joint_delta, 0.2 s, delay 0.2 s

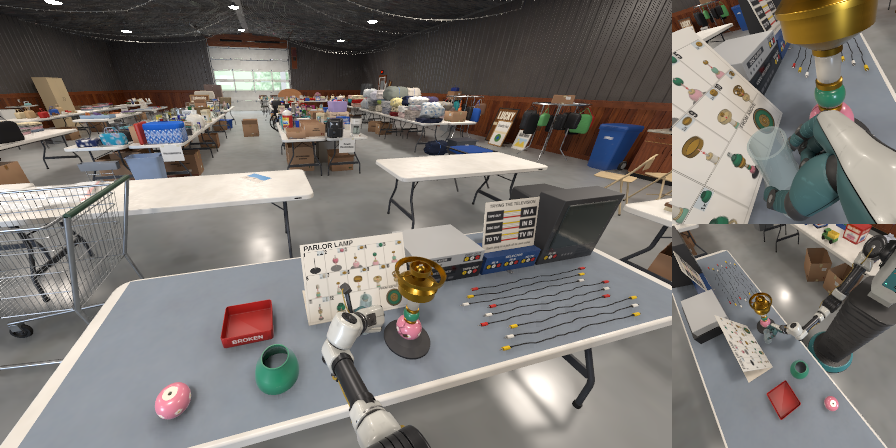R joints 28 3 52 -58 -57 146, 618 -385 861, 74 -20 -64, -26 -97 1, 25, tips 15 18 124, 15 71 125, 6 45 62, -10 42 56, -22 41 51. Torso joints 399. Base. Camera 82 -40 1530, 81 -35 -47, -40 -92 0

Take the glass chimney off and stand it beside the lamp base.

R508502437471530555485t501515497i503485496m500499501r499500500l501499501 B500500500
